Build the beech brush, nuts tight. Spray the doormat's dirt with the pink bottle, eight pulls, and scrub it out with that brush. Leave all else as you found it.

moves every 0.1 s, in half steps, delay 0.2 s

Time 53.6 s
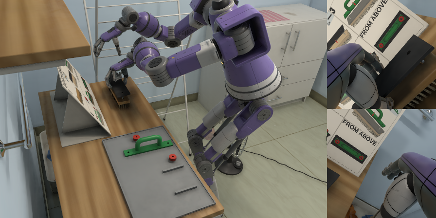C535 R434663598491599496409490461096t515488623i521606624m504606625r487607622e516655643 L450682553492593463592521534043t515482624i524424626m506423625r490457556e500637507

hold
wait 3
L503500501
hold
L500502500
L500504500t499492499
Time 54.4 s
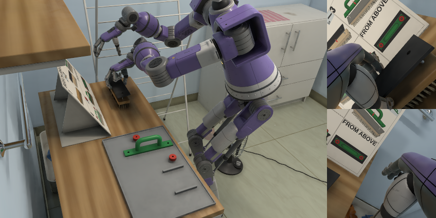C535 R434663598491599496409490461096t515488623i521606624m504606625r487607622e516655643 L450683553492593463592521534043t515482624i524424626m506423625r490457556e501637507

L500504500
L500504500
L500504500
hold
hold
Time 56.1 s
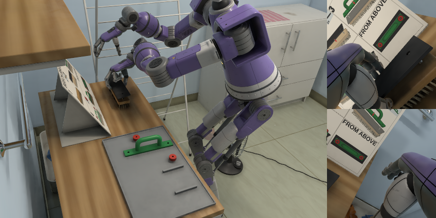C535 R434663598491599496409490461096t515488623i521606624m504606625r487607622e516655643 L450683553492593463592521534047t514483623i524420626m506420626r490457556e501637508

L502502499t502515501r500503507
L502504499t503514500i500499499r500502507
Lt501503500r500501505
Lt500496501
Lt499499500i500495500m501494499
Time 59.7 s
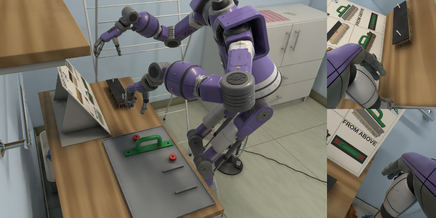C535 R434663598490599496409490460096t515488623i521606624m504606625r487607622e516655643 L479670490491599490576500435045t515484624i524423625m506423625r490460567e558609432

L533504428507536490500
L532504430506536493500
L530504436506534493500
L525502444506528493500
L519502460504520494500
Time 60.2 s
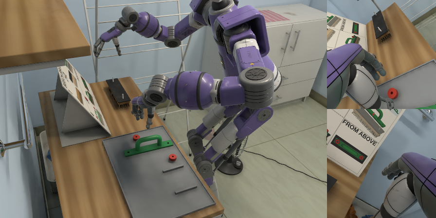C535 R434663598490599496409490460096t515488623i521606624m504606625r487607622e516655643 L488671469496600498549500413045t515484624i524423625m506423625r490460567e569605431

L511502475500514496500
L504502489
L501500497
hold
hold
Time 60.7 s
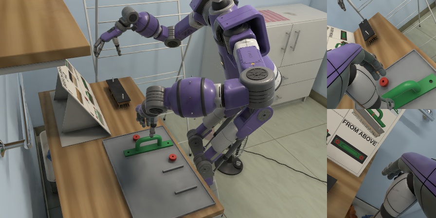C535 R434663598491599496409490461096t515488623i521606624m504606625r487607622e516655644 L492671462500600500537500407045t515484624i524423625m506423625r490460567e568605431

L503534503
L507562506
L506556504
L503532501
L500516500
L500510500
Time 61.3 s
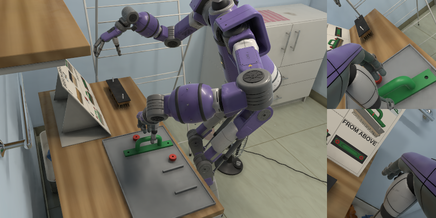C535 R434664598491599496409490461096t515488623i521606624m504606625r487607622e515655643 L493680463500600500537500407045t515484624i524423625m506423625r490460566e567607431

L500506500
hold
hold
Lt500497500i500503500m500503500
Lt500492500i500508500m500508500
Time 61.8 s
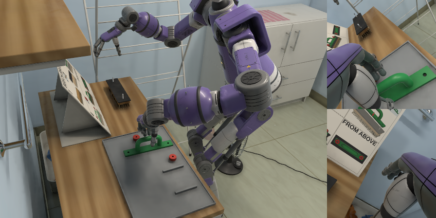C535 R434663598490599496409490461096t515488623i521606624m504606625r487607622e515655643 L493683463500600500537500407045t515484624i524423625m506423625r490460566e567608431

Lt500488500i500512500m500512500
Lt500489500i500512500m500512500
Lt500489500i500512500m500512500
Lt500494500i500505500m500505500
Li500505500m500504500
Lt500497499i500502499m500502499r500500499
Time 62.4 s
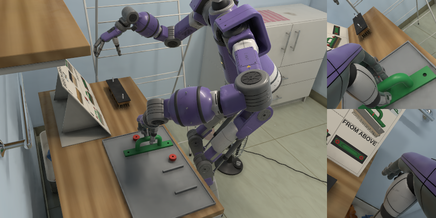C535 R434663598491599496409490461096t515488623i521606624m504606625r487607622e516655644 L493683463500600500537500407015t515469625i524439626m506439626r490460566e567608431

Lt501492497i499504498m500505497r500500497
Lt501487496i499506498m500506497
Lr500500497
L500494500i499506498m499506498r500500497
L500486500t501488496
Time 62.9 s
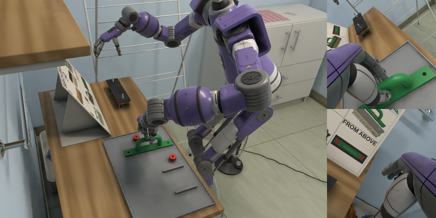C535 R434663598491599496409490461096t515488623i521606624m504606625r487607622e516655643 L493683463500600500537500407013t515468624i524440625m507440625r490460564e567608431

L500480500i499506498r500500497
L500478500
L500480500r500499497
L498482501
hold
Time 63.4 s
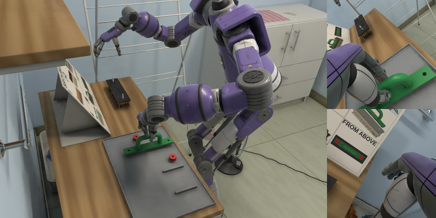C535 R434663598490599496409490461096t515488623i521606624m504606625r487607622e515655643 L493679463500600500537500407012t515468624i524440625m506441625r490460560e568607431

L500496500r500499498
hold
hold
L499456503500498500500r500499499
L496418511500494500500
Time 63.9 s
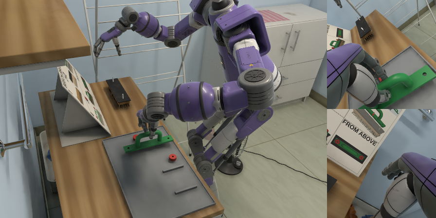C535 R434663598491599496409490461096t515488623i521606624m504606625r487607622e515655643 L493677463500600500537500407012t515468624i524440625m506441625r490458557e568606431

L485424534500482500500
L471452557501472497500
L466478569501466497500
L466492573500464500500e471502500
L466500575500462500500
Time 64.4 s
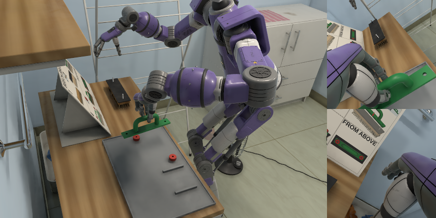C535 R434663598490599496409490461096t515488623i521606624m504606625r487607622e516655643 L489663471501600500550499414012t515468624i524440625m506441625r490457556e569604431

L466500575500462500500
L468502574500464500500
L467500572500464500500
L466500573500464500500
L466502573500462500500
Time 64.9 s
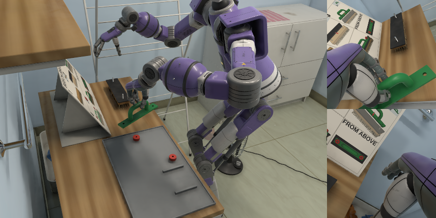C535 R434664598491599496409490461096t515488623i521606624m504606625r487607622e516655643 L480663490501600499576498435012t515468624i524440625m506441625r490457556e559606432

L466502573500462500500e420516526
L467500572502462499500
L466500573500462500500
L466502573500462500500
L466502573500464500500
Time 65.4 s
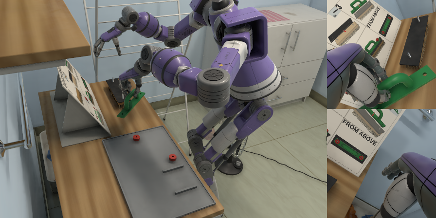C535 R434663598490599496409490461096t515488623i521606624m504606625r487607622e515655643 L470663511503600500594497467012t515468624i524440625m506441625r490457556e535612440

L466500575500462500500
L467500572500464500500e416512576
L467500571500464500500e423508580
L466500573500464500500e426508592
L467500572499464498500
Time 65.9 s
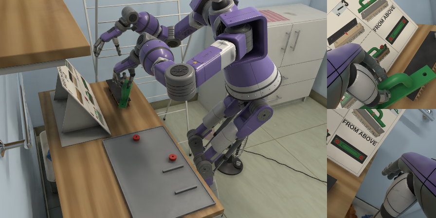C535 R434663598491599496409490461096t515488623i521606624m504606625r487607622e515655643 L462663528503600501600497496012t515468624i524440625m506441625r490457556e517617454

L466498573498464501500
L467502572498464501500
L472510564500468500500
L477518550500474500500
L484516532500484500500
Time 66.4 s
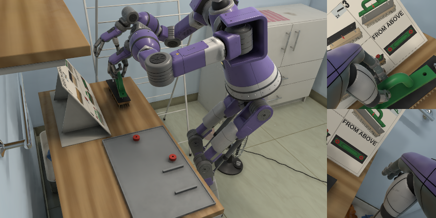C535 R434664598491599496409490461096t515488623i521606624m504606625r487607622e516655643 L453664549504600502595496531012t515468624i524440625m506441625r490457556e498620484

L491510519500490500500
L497504508
hold
Lt500489497i498507498
hold
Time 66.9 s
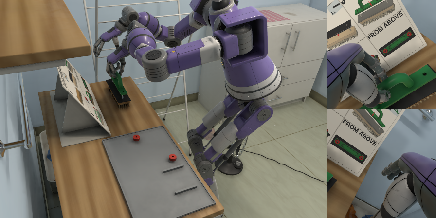C535 R434663598490599496409490461096t515488623i521606624m504606625r487607622e516655643 L451667554504600502592496540012t515468624i524440625m506441625r490457556e497622491

hold
L496498500496500502500e495490504
L492500502494500501500
L494502501494500501500
L498504501
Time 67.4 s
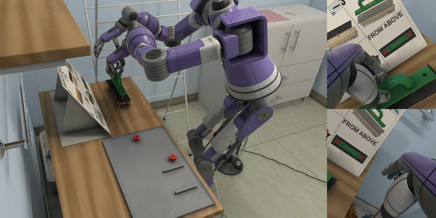C535 R434664598491599496409490460096t515488623i521606624m504606625r487607622e516655643 L450667553503600500592497539012t515468624i523441625m506441625r490457556e496621491

L499504498
L500502500
hold
hold
L502500499502500499500
L503502501504500498500
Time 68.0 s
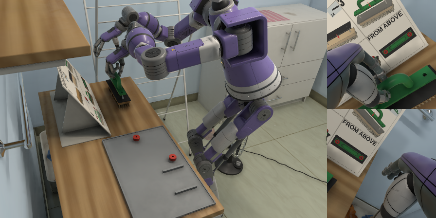C535 R434663598490599496409490461096t515488623i521606624m504606625r487607622e515655643 L449667554503600498592498539012t515468624i523441625m506441625r490457556e496621493

hold
L500504500
L499506498
L499508498
L500506500
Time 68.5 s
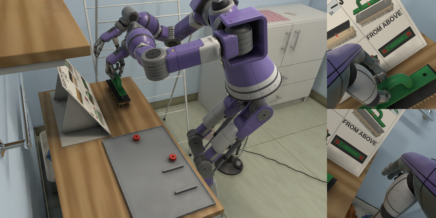C535 R434663598491599496409490461096t515488623i521606624m504606625r487607622e515655644 L450668554504600500592497539012t515468624i523441625m506441625r490457556e496622492

L500506500
hold
L500502500
hold
hold
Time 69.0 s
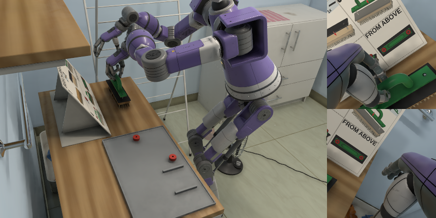C535 R434663598491599496409490461096t515488623i521606624m504606625r487607622e515655643 L450670554504600500592497539012t515468624i523441625m506441625r490457556e496622492

L500506500
L500514500
L500518500
L500518500t500491497i500505498m500504498
Lt500497499i500502499m500502499
L500504500t500501500i500499500m500499500
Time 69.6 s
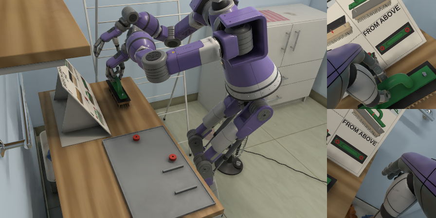C535 R434663598491599496409490461096t515488623i521606624m504606625r487607622e515655643 L450673554504600500592497539012t515468624i523441625m506441625r490457556e497624492

Lt500501500i499498500m500498500
Lt500501500i500498500m500498500
Lt500502500i500497500m500497500
Lt500506500i500493500m500493500r500501502
Lt500511500i500488500m500488500r500501505
Lm500489500r500501505
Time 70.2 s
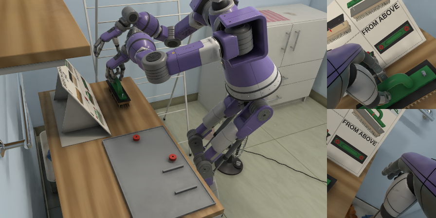C535 R434663598491599496409490461096t515488623i521606624m504606625r487607622e515655643 L450674554504600500592497539017t514471624i523438625m506438625r490457556e497624492

Lt501505500i501493500r500501506
Lr500501505
Lr500501504
L503496497t500502500i500498500m500498500
L510474478i500498500
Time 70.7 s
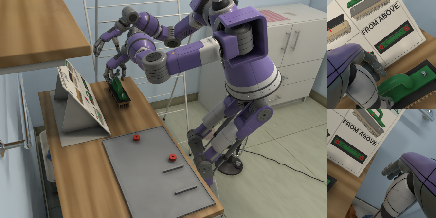C535 R434663598491599496409490461096t515488623i521606624m504606625r487607622e515655643 L450674554504600500592497539040t515481624i524426625m506426625r490459564e497624492

L517456455i500498500r500500501e507476453
L526470428e519482427
L535496409500500500500m500499500e535494409
L541514397500500500500e549504400
L539516398e557502403
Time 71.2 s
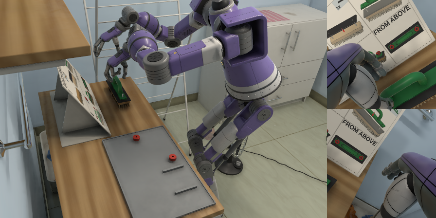C535 R434663598491599496409490460096t515488623i521606624m504606625r487607622e516655643 L454668543503600500592497539044t515483624i524423625m506424625r490460566e501621478

L539520398500500500500e563500407
L539520398e571498410
L539518398499500503500e578494415
L537516399e584488419
L537516399e589482426
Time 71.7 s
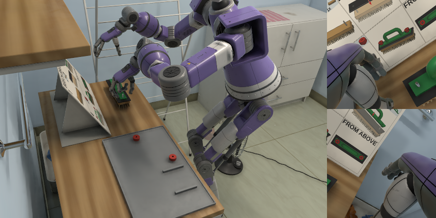C535 R434664598491599496409490460096t515488623i521606624m504606625r487607622e516655643 L463672519502600500592498539044t515483624i524423625m506423625r490459566e514622458

L538518401500500500500
L539518398
L540518400
L535514409501500502500
L530512422
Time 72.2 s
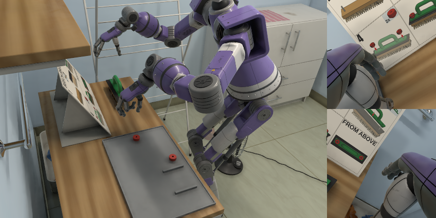C535 R434663598491599496409490460096t515488623i521606624m504606625r487607622e516655643 L474677490501600500592499539044t515483624i524423625m506423625r490459566e543616437

L521508446
L513506465
hold
L500502496
hold
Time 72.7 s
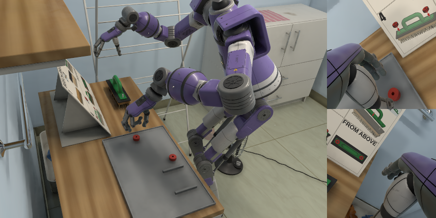C535 R434663598490599496409490461096t515488623i521606624m504606625r487607622e516655643 L480679475500600500592500539044t515483624i524423625m506423625r490459566e556612433

L500500500
hold
Rr500499500
Ri501500500m501500500r500480501
Ri502500500r501448487
Ri502500500m502500500r502437457
Rr502457447
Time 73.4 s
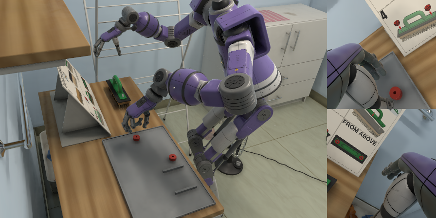C535 R434663598491599496409490461096t515488623i522606624m504606625r488595623e516655643 L480679474500600500592500539044t515483624i524423625m506423625r490459566e557612433

Rr502485460
Rr501498486
Rr500500495
L500502500
Rr500501497 L501518502
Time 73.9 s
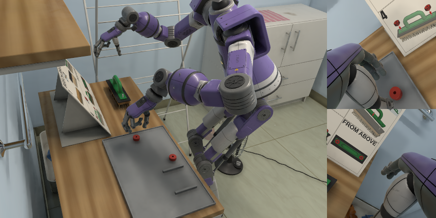C535 R434663598490599496409490461096t515488623i523606624m506606625r490539569e516655643 L480679474500600500592500539044t515483624i524423625m506423625r490459566e556612433

L499536503
L499546503
L498544501
L501536502e490506502
L500524500e492502502
